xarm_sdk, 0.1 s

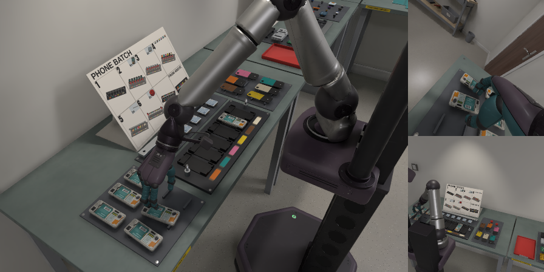R 365 443 69, -1 0 -100, 4 100 0, 55, tips 15 12 125, 24 81 126, 7 82 125, -10 40 66, -21 39 59. Camera 5 819 737, 39 -64 -67, -85 -52 0
arm.set_servo_cartesian([364.8, 442.9, 69.1, -179.9, -0.4, 177.7])
arm.set_gripper_position(483)
arm.move_thumb(15.0, 11.8, 124.6)
arm.move_index(23.8, 81.1, 125.6)
arm.move_middle(6.5, 81.5, 125.2)
arm.move_ring(-10.2, 40.1, 66.2)
arm.move_little(-21.0, 39.2, 59.5)

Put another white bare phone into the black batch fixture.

arm.set_servo_cartesian([363.0, 499.2, 69.8, -180.1, -0.1, 177.3])
arm.move_thumb(15.1, 11.9, 124.6)
arm.move_middle(6.5, 82.3, 125.2)
arm.move_ring(-10.3, 40.1, 65.9)
arm.move_little(-21.4, 39.2, 58.8)
